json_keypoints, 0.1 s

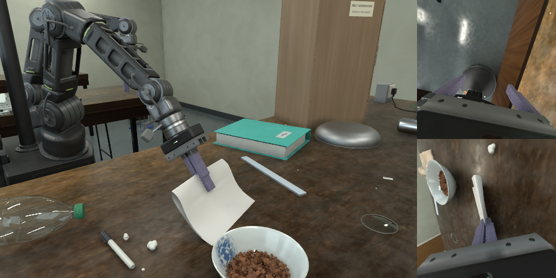R 228 -746 68, 17 -54 -83, -25 79 -56, 2. L 387 -57 200, 0 0 -100, 0 -100 0, 110. Camera -172 -1225 399, 61 72 -32, 76 -65 -1
{"right": {"points": [208.3, -681.6, 167.4, 231.1, -754.6, 74.2, 225.7, -737.3, 61.9]}, "left": {"points": [387.3, -57.0, 320.2, 387.2, -121.9, 200.1, 387.2, 8.1, 200.3]}}

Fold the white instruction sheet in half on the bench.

{"right": {"points": [206.9, -676.9, 138.8, 229.9, -751.0, 46.4, 223.7, -731.1, 32.3]}, "left": {"points": [387.4, -56.7, 320.0, 387.4, -121.7, 200.0, 387.4, 8.3, 200.0]}}
